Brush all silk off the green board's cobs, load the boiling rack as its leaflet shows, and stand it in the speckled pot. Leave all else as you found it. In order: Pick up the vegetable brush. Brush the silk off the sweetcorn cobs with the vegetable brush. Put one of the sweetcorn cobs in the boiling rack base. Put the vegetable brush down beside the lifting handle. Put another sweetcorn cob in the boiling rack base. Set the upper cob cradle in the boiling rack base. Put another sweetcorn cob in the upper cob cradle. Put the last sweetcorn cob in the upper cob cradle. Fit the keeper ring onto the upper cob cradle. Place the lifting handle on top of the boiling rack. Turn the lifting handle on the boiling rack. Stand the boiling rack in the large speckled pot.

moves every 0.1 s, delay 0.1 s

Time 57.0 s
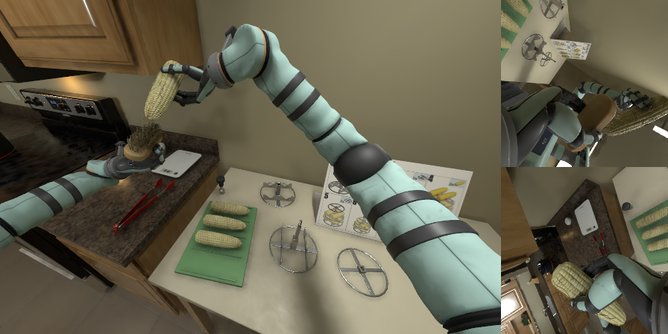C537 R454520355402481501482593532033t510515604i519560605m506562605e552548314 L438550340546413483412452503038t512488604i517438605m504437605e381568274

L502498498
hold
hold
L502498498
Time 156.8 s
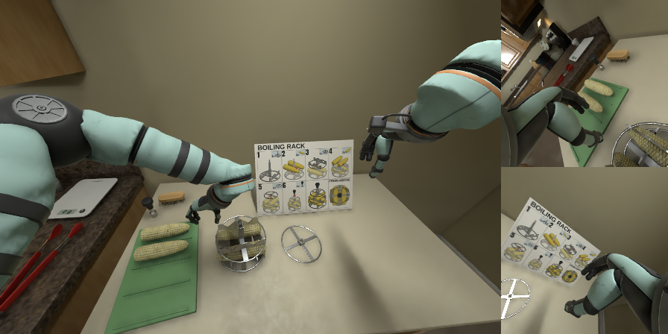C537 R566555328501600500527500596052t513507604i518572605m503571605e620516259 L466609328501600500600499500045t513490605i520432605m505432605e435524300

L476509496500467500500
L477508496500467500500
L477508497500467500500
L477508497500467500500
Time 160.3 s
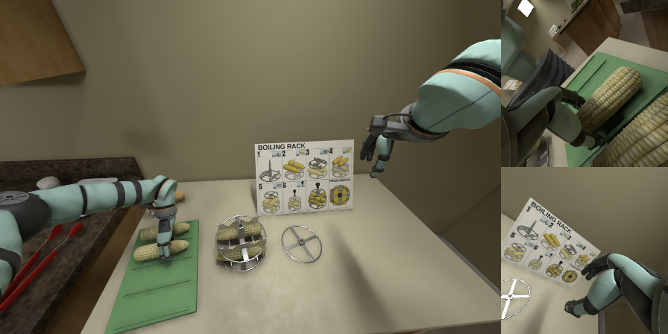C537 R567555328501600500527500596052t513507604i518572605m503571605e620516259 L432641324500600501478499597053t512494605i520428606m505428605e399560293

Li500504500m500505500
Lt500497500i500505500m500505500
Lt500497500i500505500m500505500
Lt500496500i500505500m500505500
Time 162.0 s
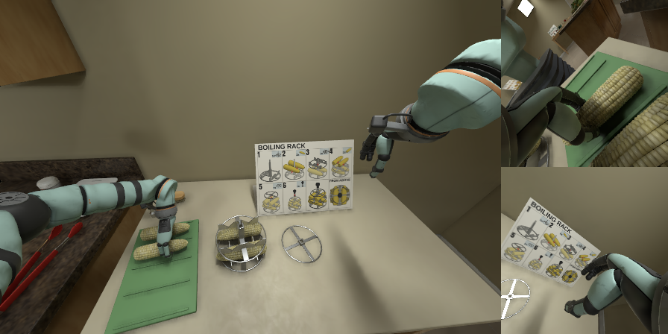C537 R567555328501600500527500596052t513507604i518572605m503571605e620516259 L432641324500600501478499597029t513482604i520440605m507441605e399562293

Le495526492
Le497527492
Le500525492
Le502524493
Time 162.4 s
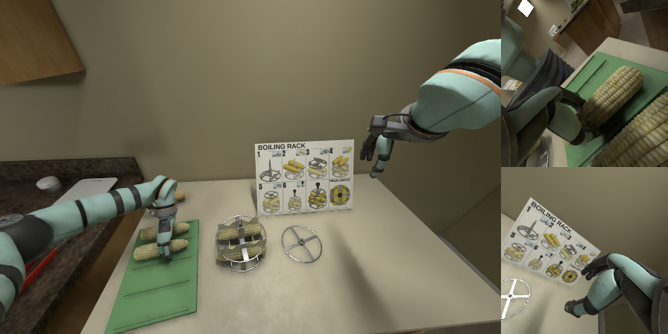C537 R567555328501600500527500596052t513507604i518572605m503571605e620516259 L432641324500600501478499597029t513482604i520440605m507441605e396573289

L500490499
L500475499e497493501
L502461500500502501500e496481504
L505452500500505501500e498473507
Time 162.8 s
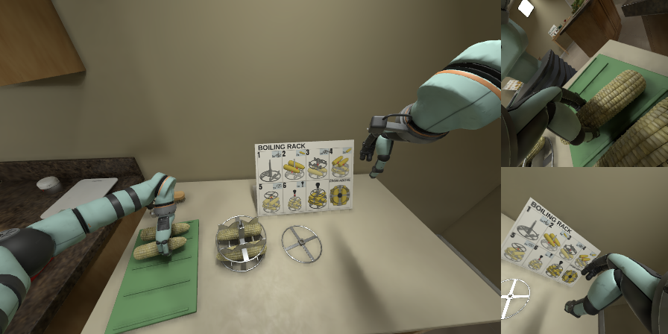C537 R567555328501600500527500596052t513507604i518572605m503571605e620516259 L432636324500600501478499597029t512482604i520440605m507441605e395577287

L514450500499510501500
L526452499498517501500
L535455498497523501500
L539457498497525502500
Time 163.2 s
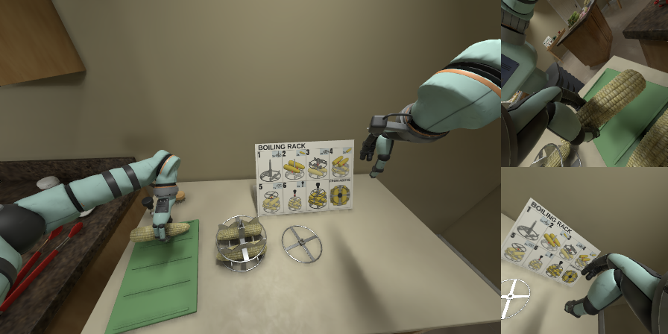C537 R567555328501600500527500596052t513507604i518572605m503571605e620516259 L438616324499600501494499600029t512482604i520440605m507441605e398563292

L541460499498525502500e541463521
L542461499498526502500
L544468500498527502500
L547477500498528501500
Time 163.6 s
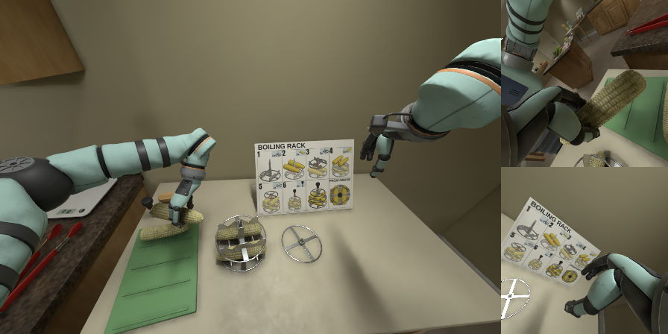C537 R566555327501600499527500596052t513507604i518572605m503571605e620516259 L456598324496600498533503594029t512482604i520440605m507441604e415545300

L550485499498529501500
L553492498498530502500t506460482
L555497498498531502500
L556500498498531501500
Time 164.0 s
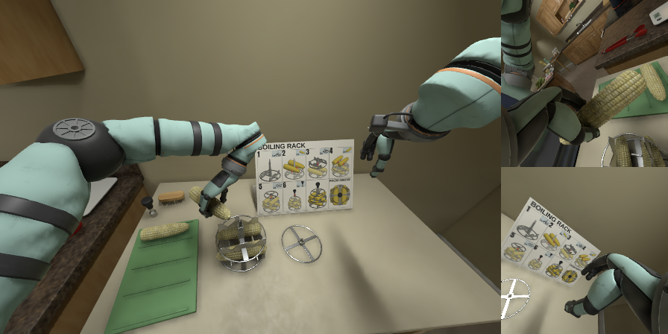C537 R566555327501600499527500596052t513507604i518572605m503571605e620516259 L478591325492600496571508570029t512482604i520440605m507441604e444532302

L550506497498529501500e560506486
L540514497499526501500
L527520498499520500500
L515521499500513499500e515521498
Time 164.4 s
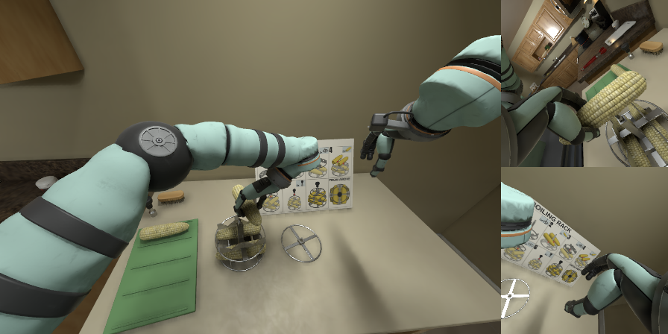C537 R566554327501600499527500596052t513507604i518572605m503571605e619515259 L500594325487599497594513533029t513482604i520440605m507442604e470532296

L507516499500508499500e504519501
L501507498
L499501498
hold
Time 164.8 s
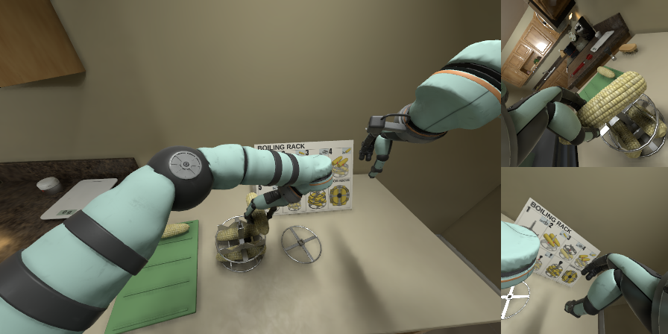C537 R566556328501600500527500596052t513507604i518572605m503571605e619516259 L505603325487599497597513519029t513482604i520440605m507442604e474540296

hold
L497507504501495499500
L495517507501491499500
L493524504501494500500
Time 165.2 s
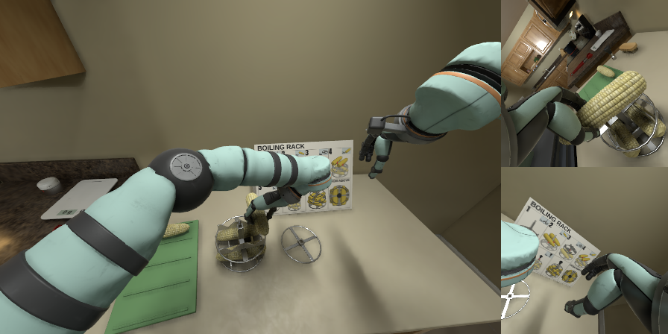C537 R566556328501600500527500596052t513507604i518572605m503571605e619516260 L505604326488599498597513523029t513482604i520440605m507442604e474542297

L492526500501498500500
L494524498
L496520498
L497518498
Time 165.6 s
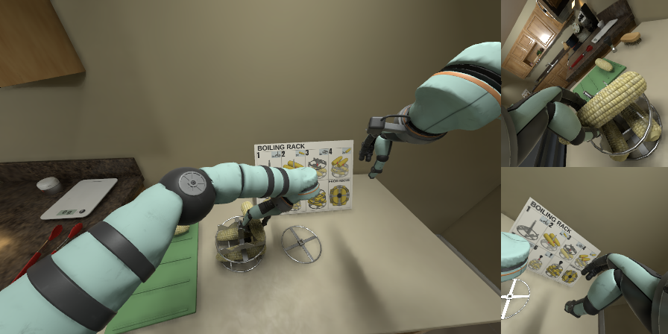C537 R566556328501600499527500596052t513507604i518572605m503571605e619516259 L503616327488599497595513528028t513482604i520440605m507442604e473551297

L498515498
L498508499t506460481m498521491
hold
hold
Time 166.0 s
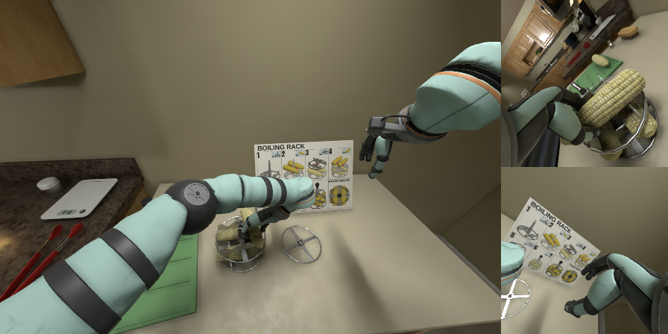C537 R566556328501600500527500596052t513507604i518572605m503571605e619516260 L502623327488599497595512528028t514482604i520441605m507442604e473557298

L499499499500500500500t504468488i498517494m496517493
Lt501489498i499506499m498506499
Lt499500500i500499500m499500500
L498498499t500501500i500499500m501499500
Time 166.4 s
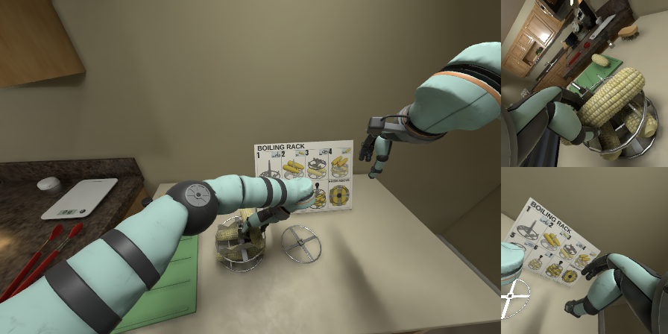C537 R566556328501600500527500596052t513507604i518572605m503571605e619516260 L502624327488599497595513528029t515483604i520440605m507442605e474557297

Lt500501500i500498500m501498500
Lt500501500i500498500m501498500
Lt500505500i500494500m500494500
Lt499510500i500487500m500489500
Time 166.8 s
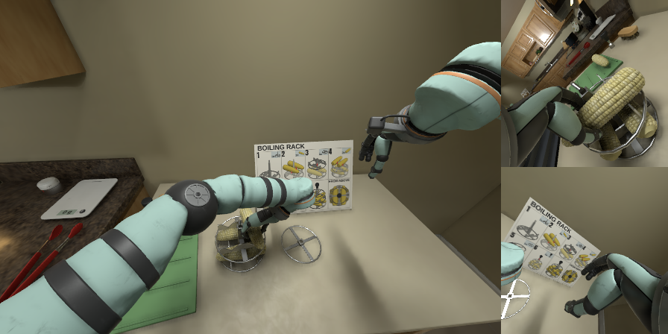C537 R566556328501600500527500596052t513507604i518572605m503571605e619516260 L502623327488599497595513528035t514486605i520438605m508439605e474557298

Lt498510499i500485499m500489500
Lt499505500i500487499m499493500
Lt499500500i500493499m498497500
Lm498500500
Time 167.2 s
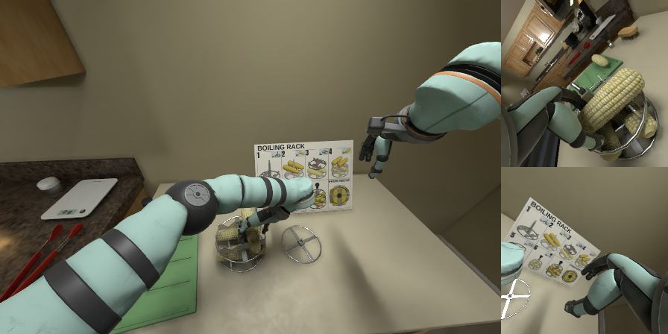C537 R566556328501600500527500596052t513507604i518572605m503571605e619516260 L502623327488599497595513528056t513495604i520424605m508428605e474557297

L499496499t500498500i500501500
L500484498i500504501m499501500
L500471498i500505501
L501459499i500505500
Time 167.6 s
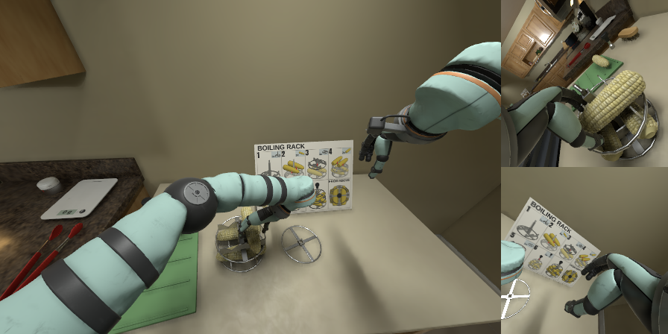C537 R566556328501600500527500596052t513507604i518572605m503571605e619516259 L502621327488599498595513528056t513494604i520423605m506428605e473554298

L500453501500498500500i500504500
L484464504500490499500
L465480507501481499500
L452491509502475499500e459491513
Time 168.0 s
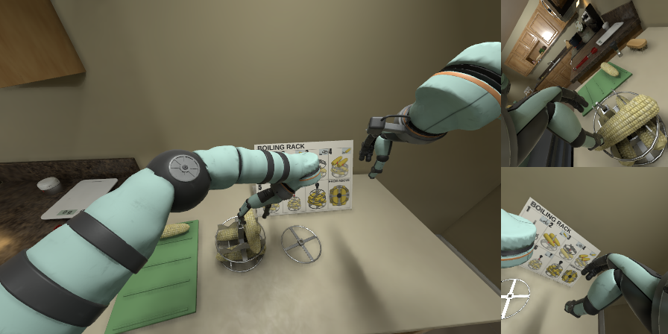C537 R566556328501600500527500596052t513507604i518572605m503571605e619516260 L502605328488599498594512531052t513493604i520428605m506429605e470541298

L446496508502472499500e452494512
L445498506502471499500e450498510
L447500506502471499500
L448501507502471498500
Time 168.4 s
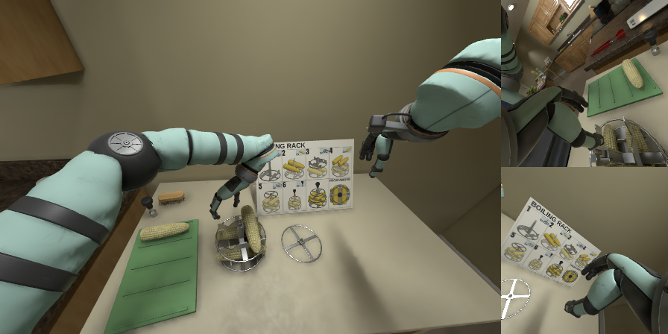C537 R566555327501600499527500596052t513507604i518572605m503571605e620516259 L479600332492600497572508569052t513493604i520428605m506429605e449537303

L449506507502472498500
L450512509502473499500
L452519509502473499500
L454525507502473499500
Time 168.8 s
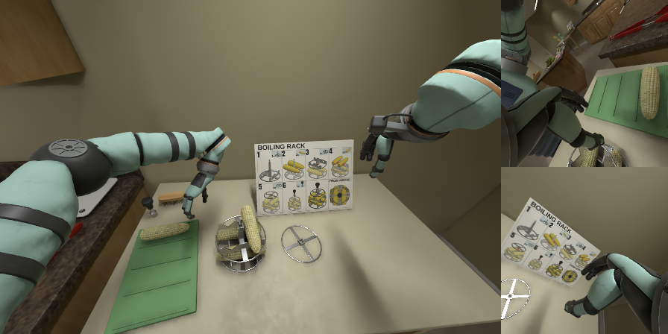C537 R566555328501600500526500596052t513507604i518572605m503571605e620516259 L456604336496600498536504593052t513493604i520428605m506429605e427543304

L455528505502475499500
L458527504502477499500
L463524505502478499500
L471519504502483500500e486521493
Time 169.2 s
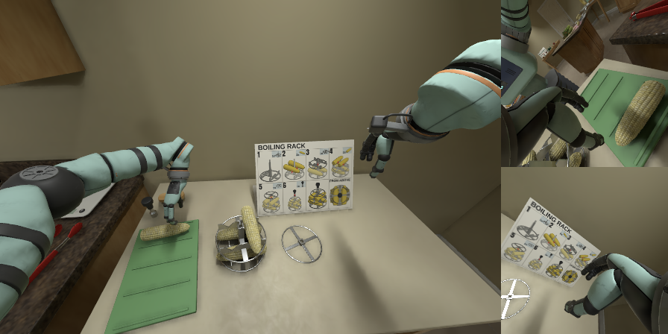C537 R567555328501600500527500596052t513507604i518572605m503571605e620516259 L437616339499600499497501600052t513493604i520428605m506429605e412554300

L480513502502489500500
L490507500501494500500
hold
hold
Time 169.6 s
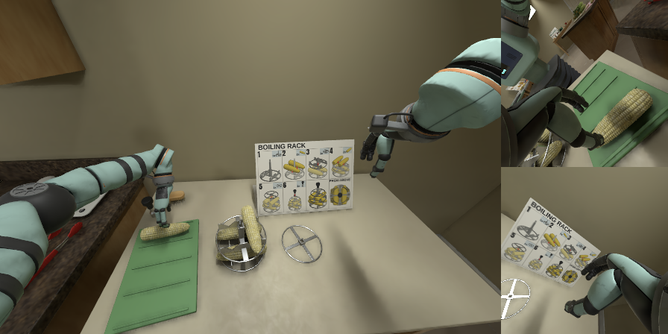C537 R567555327501600500526500596052t513507604i518572605m503571605e620516259 L428623341499600501478499597052t513493604i520428605m506429605e408560298

hold
hold
hold
L499511500t500501500i500499500m500499500
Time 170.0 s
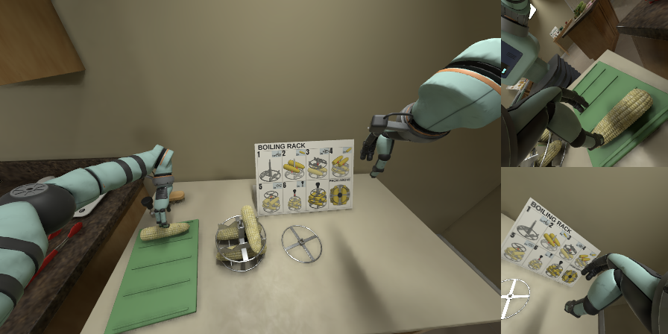C537 R567555328501600500527500596052t513507604i518572605m503571605e620516259 L428623341499600501478499597052t513493604i520428605m506429605e407560298

L498524500501501500500
L499527500
L499525500
L499523499500500500500
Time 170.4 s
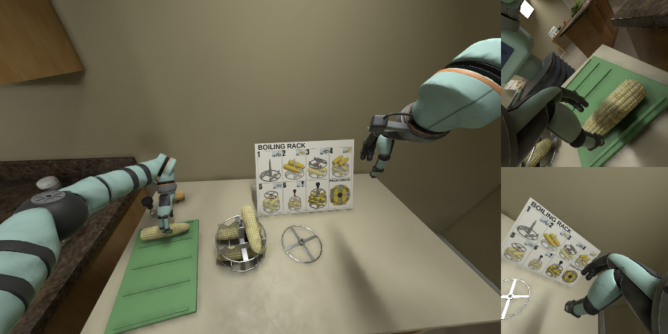C537 R567555328501600500527500596052t513507604i518572605m503571605e620516259 L428633341499600501479499598053t513494604i520428605m506428605e410565298

L500519499
L500511499
hold
hold
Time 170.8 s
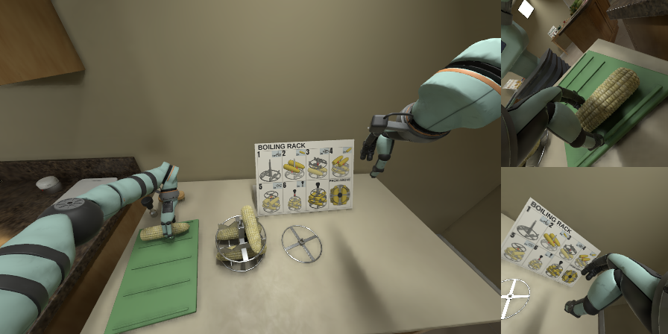C537 R567555327501600500527500596052t513507604i518572605m503571605e620516259 L427640341499600501479499598053t513494604i520428605m506428605e414571299

hold
Lt500495500i500505500m500505500
hold
Lt500495500i500505500m500505500
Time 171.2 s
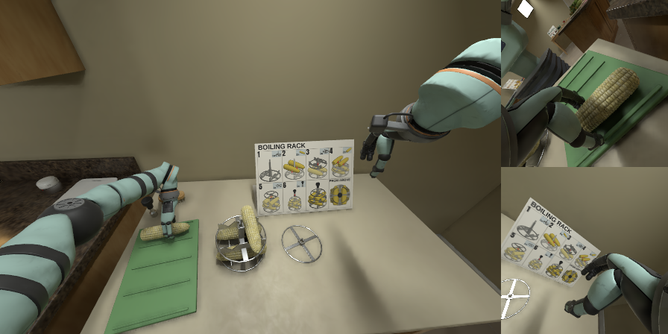C537 R567555328501600500527500596052t513507604i518572605m503571605e620516259 L427640342499600501479499598050t513492604i520429605m506430605e414571299

Lt500495500i500499500m500505500
Lt500496500m500505500
Lt500496500m500505500
Lt500496500m500499500
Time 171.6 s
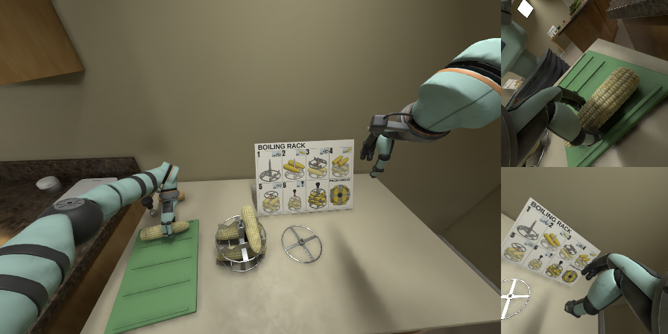C537 R567555328501600500527500596052t513507604i518572605m503571605e620516259 L427640342499600501479499598041t513487604i520430605m506435605e414571299

Lt500499500
Lt501485498i500508500m500508498
Lt502470491i499517498m499517495
Lt504459482i498523495m499523491
Lt504462482i498519495
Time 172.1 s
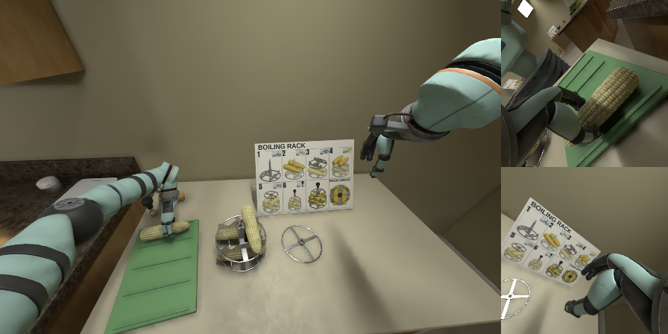C537 R567555327501600500527500596052t513507604i518572605m503571605e620516259 L427640342499600501479499598035t513482604i520434605m506436605e414571299

L500491498t504461481i498521494m499524490
L501478498m499524491
L502465497500501500500
L504455496500503500500
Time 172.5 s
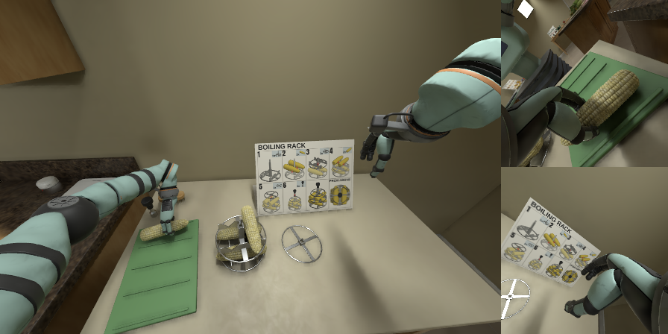C537 R567555327501600499527500596052t513507604i518572605m503571605e620516259 L428636342499600502479498598031t513480604i519435605m505438605e412568298

L511453494500509500500
L521457491499518500500
L529462487499525500500
L534464485499529500500
